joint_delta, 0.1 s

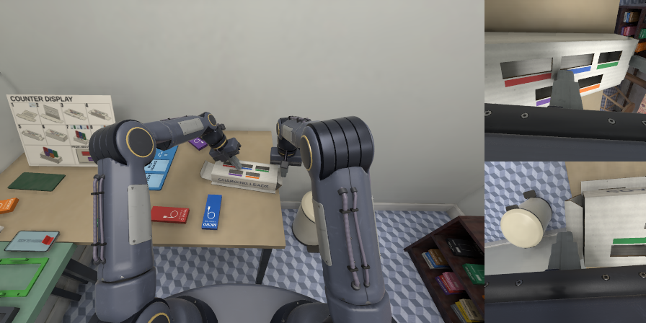R joints -31 53 -36 77 5 59 12, 557 -147 856, -1 -7 -100, 13 99 -7, 0. L joints -5 55 4 67 10 62 -4, 583 34 867, -7 -52 -85, -11 -84 53, 0. Torso joints 453. Base. Head 2 47. Camera 52 3 1467, 68 2 -73, 3 -100 0

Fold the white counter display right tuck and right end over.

R500505502502502494501500 L500503500500500500500500 B500500500
